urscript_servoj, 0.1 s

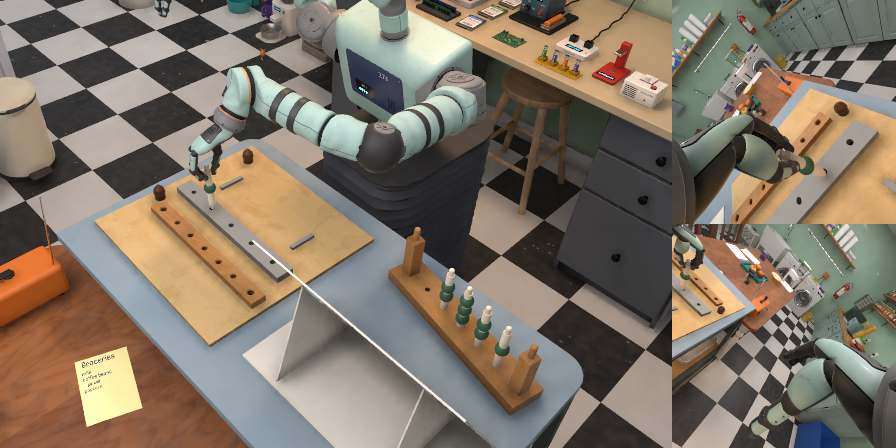R joints 54 139 -19 113 148 -74 40, 411 -376 292, 0 0 -100, 100 0 0, 81, tips 13 -10 103, 18 89 104, 3 90 105. L joints 107 37 -68 88 94 -101 101, 601 -10 125, 0 0 -100, -100 9 0, 10, tips 13 -29 104, 18 -52 105, 4 -51 105. Torso joints 158. Base. Camera 1132 942 993, -50 -53 -69, -75 66 4
servoj([0.9482, 2.4288, -0.3344, 1.9807, 2.5850, -1.2905, 0.7029]) # right
rq_move(0) # right
set_thumb([0.013, -0.010, 0.103]) # right
set_index([0.018, 0.089, 0.104]) # right
set_middle([0.003, 0.090, 0.105]) # right
servoj([1.8617, 0.6458, -1.1904, 1.5405, 1.6419, -1.7578, 1.7607]) # left
rq_move(225) # left
set_thumb([0.013, -0.029, 0.104]) # left
set_index([0.018, -0.052, 0.105]) # left
set_middle([0.004, -0.051, 0.105]) # left
set_torso([0.158])
set_base([0.000, 0.000, 0.0000])

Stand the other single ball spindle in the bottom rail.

servoj([1.8911, 0.6502, -1.1803, 1.5246, 1.6805, -1.7784, 1.7527]) # left
rq_move(255) # left
set_thumb([0.013, -0.033, 0.103]) # left
set_index([0.018, -0.048, 0.104]) # left
set_middle([0.004, -0.049, 0.104]) # left
set_base([0.000, 0.000, 0.0001])
